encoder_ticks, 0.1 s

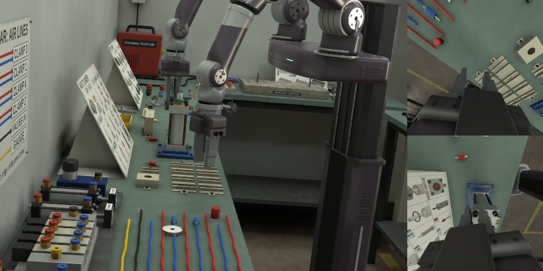R joints -5 36 36 84 0 24 94, 457 -153 184, 0 0 -100, -100 -2 0, 19. L joints 20 56 29 70 0 25 -1, 473 339 111, 0 0 -100, 34 -94 0, 39. Torso joints 925. Base. Camera 930 1868 543, -27 -93 -22, -96 26 9
1988,2460,2459,3001,2042,2321,3121,19,2276,2682,2380,2849,2053,2328,2041,39,925,0,0,2048

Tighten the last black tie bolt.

1986,2466,2453,2993,2038,2329,2842,27,2276,2683,2380,2848,2053,2328,2041,39,925,0,0,2048
